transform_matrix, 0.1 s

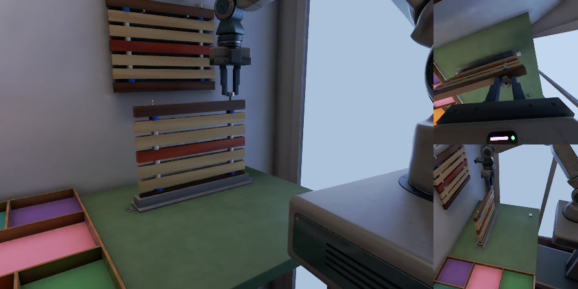R 638 35 289, 0 0 -100, -12 -99 0, 24. Base. Camera -103 461 315, 87 -45 -21, -46 -89 -1
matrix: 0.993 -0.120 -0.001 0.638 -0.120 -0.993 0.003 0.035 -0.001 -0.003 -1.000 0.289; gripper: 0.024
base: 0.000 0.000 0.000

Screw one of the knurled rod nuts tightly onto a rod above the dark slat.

matrix: 0.993 -0.121 -0.002 0.638 -0.121 -0.993 0.002 0.035 -0.002 -0.002 -1.000 0.283; gripper: 0.019
